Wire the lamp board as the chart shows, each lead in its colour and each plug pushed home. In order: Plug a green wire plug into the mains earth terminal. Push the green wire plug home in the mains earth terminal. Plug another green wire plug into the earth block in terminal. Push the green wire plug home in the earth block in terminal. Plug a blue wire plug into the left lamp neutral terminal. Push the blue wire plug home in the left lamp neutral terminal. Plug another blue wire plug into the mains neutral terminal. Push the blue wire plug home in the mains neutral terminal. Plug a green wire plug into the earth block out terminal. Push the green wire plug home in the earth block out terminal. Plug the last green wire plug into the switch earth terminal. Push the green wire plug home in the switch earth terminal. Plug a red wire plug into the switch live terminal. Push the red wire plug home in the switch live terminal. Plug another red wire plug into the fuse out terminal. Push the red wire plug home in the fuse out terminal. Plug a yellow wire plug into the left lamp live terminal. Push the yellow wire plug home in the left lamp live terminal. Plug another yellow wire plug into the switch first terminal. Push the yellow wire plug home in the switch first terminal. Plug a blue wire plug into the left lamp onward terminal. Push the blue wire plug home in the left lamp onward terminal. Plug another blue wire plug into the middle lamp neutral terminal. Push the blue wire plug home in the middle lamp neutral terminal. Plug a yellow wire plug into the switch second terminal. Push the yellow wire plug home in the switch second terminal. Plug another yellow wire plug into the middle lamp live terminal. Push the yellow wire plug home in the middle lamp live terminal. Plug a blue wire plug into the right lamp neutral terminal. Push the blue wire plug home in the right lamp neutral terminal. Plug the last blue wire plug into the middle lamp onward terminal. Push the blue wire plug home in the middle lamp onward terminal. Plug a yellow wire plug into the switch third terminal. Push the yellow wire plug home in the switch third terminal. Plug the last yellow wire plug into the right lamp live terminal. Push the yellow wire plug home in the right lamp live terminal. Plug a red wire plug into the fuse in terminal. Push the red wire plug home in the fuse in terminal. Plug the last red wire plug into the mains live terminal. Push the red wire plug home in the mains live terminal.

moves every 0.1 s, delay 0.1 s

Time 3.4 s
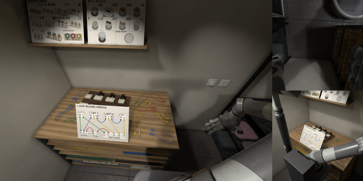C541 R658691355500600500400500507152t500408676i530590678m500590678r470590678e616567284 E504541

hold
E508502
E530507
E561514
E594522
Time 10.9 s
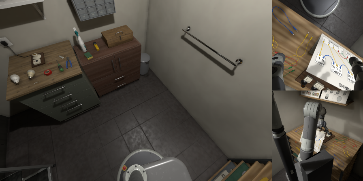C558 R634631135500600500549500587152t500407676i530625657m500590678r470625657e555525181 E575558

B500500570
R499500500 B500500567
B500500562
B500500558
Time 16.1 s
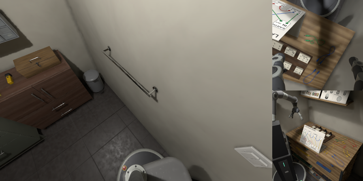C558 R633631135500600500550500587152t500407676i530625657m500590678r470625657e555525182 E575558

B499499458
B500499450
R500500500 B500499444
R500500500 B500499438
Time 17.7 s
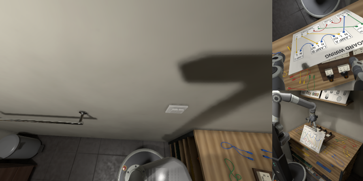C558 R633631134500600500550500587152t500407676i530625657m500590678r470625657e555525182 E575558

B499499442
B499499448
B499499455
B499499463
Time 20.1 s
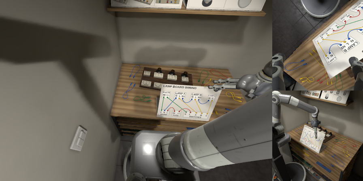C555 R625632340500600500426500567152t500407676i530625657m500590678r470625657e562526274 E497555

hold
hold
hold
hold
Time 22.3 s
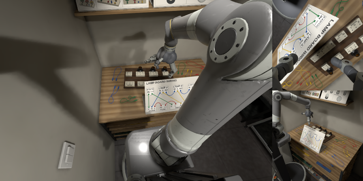C555 R543631385501600507430496571076t500440676i530625657m500540670r470625657e546525287 E491555

R448500531503504501500t500510499m500490492
R449500531503505500500t500511493m500490497
R450500530503505500500t500512488m500488499
R450500530504504500500t500512484m500495500
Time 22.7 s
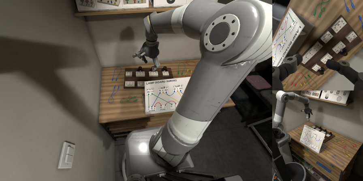C555 R520631398503599510436494576051t500453673i530625657m500527660r470625657e549529301 E491555

R450501529504504500500t500512487m500495500
R449505526503505500500t500510492m500497500
R450513521503505500500t500507497
R460529507503504500500t500506500e486513523
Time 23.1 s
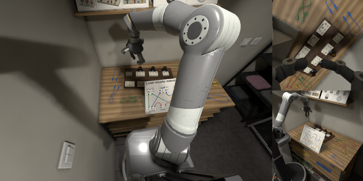C555 R495634411504599514442491581028t500468657i530625657m500520660r470625657e542538320 E491555

R474542491504504499500t500505501e492507512
R492547477504504499500t500507501
R504548469503504500500
R511549464502504500500t500505500
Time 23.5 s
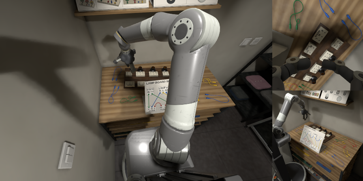C555 R488651405507598517447489584022t500474658i530625657m500520660r470625657e539540324 E491555

R513548464502504500500t500501499i500499501m500497499r500499501
R513548465502504500500t500502500i500500501m500500501r500500501
R511548465502503500500t500501499i500499501m500497499r500499501
R510547466502503499500t500501500i500500499m500501501r500500499e491504507
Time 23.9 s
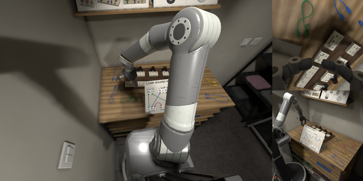C555 R493673389508598520452486587018t500477658i530625657m500519660r470625657e538539322 E491555

R510545467501503499500t500501500e488507510
R509543467501503500500i500503497r500503497e482508510
R507541469501503500500i500503497m500501500e478509511
R504537479i500503497e479513515
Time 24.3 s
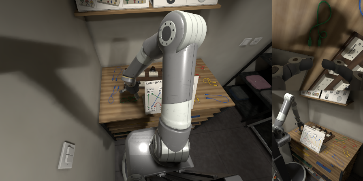C555 R498695373510597522457485589018t500478658i530621660m500519660r470621660e529543327 E491555

R502530490i500503497e483515516
R501518496i500503497e491510510
Ri500503497r500504496e497503503
hold
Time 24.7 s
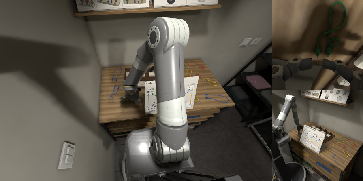C555 R498704370511597521457485589018t500478658i530619662m500519660r470622659e525547332 E491555

Ri500503497
Ri500503497
Ri500503497
R500506502
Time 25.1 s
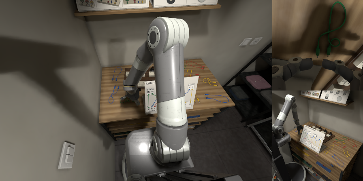C555 R498704370510597522457485589018t500478658i530616664m500519660r470622660e524547332 E491555

R500517505i500505496
R500525507i500506495
R500528507
R500525505i500505496
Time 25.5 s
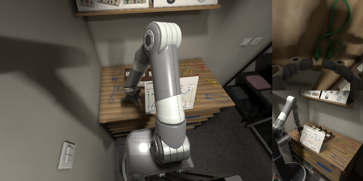C555 R498712373511597521457485589018t500478658i530618663m500519660r470622660e522552336 E491555

R500521502501500500500i500505496
R500514501i500505496
R500507500i500504496
hold
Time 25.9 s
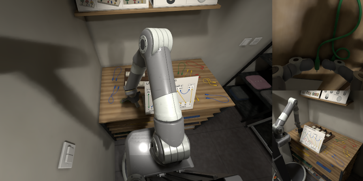C555 R498719374511597522457485589016t500480656i530622659m500519660r470622660e518559343 E491555

Rt500498503
hold
Rt500497504m500501501
Rt500502503m500496501r500503497
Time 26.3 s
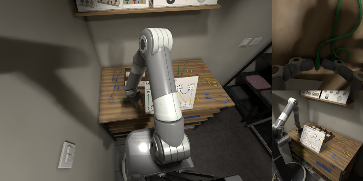C555 R498719374511597522457485589016t500480656i530625657m500519660r470622660e518559343 E491555

hold
Rt500502502m500495500
Rt500502502m500495500
Rt500502502m500495500
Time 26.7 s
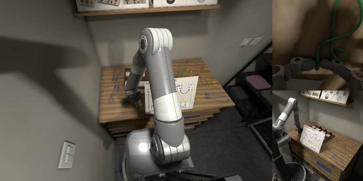C555 R498719374511597522457485589009t500482656i530625657m500514660r470621660e518559343 E491555

Rm500496500
Rt500499501i500499501m500497498r500503497
Rt500501500i500496504m500495497r500501499
Rt500502500i500494505m500493497r500499500
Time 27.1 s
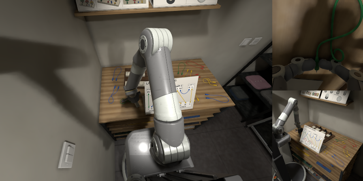C555 R498719374510597522457485589005t500483656i530624657m500512660r470620661e518559342 E491555

Ri500493506r500499501
hold
Rt500503500i500494504m500494497r500501499
hold
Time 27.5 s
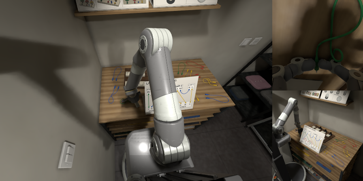C555 R498719374510597522457484589005t500483656i530618663m500511659r470618663e518559342 E491555

Rt500504499i500495503m500492496r500499501
Rt500505499i500496503r500497502
Ri500496503m500491496r500496503
Rt500506499i500496503m500490495r500497502
Rt500506498i500496502m500489494r500496503
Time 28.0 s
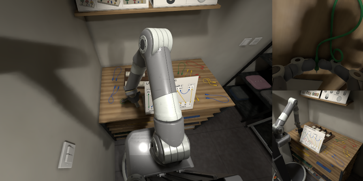C555 R498719374510597522457484589005t500483656i530611668m500511659r470615665e518559342 E491555

hold
Rt500507498i500497502m500488494r500495503
Ri500497502m500487493r500497502
Rt500508497i500497502m500486492r500497502
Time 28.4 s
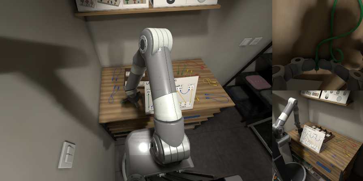C555 R498719374510597522457484589005t500483656i530606670m500511659r470610669e518559343 E491555

Ri500497502m500485492r500496502
Rt500509497i500497502
Rt500509496i500496502m500484491r500497502
Rt500510496m500483490r500495503
hold
Ri500496502m500482489
